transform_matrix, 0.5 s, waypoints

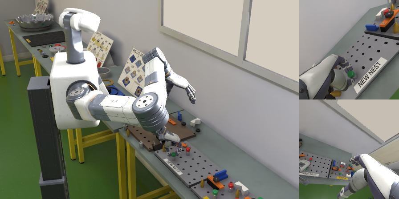R 461 -150 454, 0 0 -100, 100 0 0, 96, tips 15 -12 123, 21 106 124, 4 106 125, -13 107 122, -28 104 102. L 494 48 42, 3 0 -100, -99 -11 -3, 22, tips 15 -29 124, 23 -66 125, 6 -65 125, -10 -43 56, -22 -42 51. Base. Camera 133 -1459 1126, 14 88 -44, 99 -16 -1
right matrix: 0.001 1.000 0.000 0.461 1.000 -0.001 0.000 -0.150 0.000 0.000 -1.000 0.454; gripper: 0.096; thumb: 0.015 -0.012 0.123; index: 0.021 0.106 0.124; middle: 0.004 0.106 0.125; ring: -0.013 0.107 0.122; little: -0.028 0.104 0.102
left matrix: 0.107 -0.994 0.029 0.494 -0.994 -0.107 -0.002 0.048 0.005 -0.028 -1.000 0.042; gripper: 0.022; thumb: 0.015 -0.029 0.124; index: 0.023 -0.066 0.125; middle: 0.006 -0.065 0.125; ring: -0.010 -0.043 0.056; little: -0.022 -0.042 0.051
base: 0.000 0.000 0.000

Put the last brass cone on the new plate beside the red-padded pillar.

right matrix: 0.001 1.000 0.000 0.460 1.000 -0.001 0.000 -0.150 0.000 0.000 -1.000 0.454
left matrix: 0.152 -0.988 0.029 0.490 -0.988 -0.152 -0.001 0.052 0.005 -0.028 -1.000 0.058; gripper: 0.032; thumb: 0.015 -0.023 0.124; index: 0.023 -0.071 0.125; middle: 0.006 -0.071 0.125; ring: -0.010 -0.041 0.062; little: -0.022 -0.039 0.056
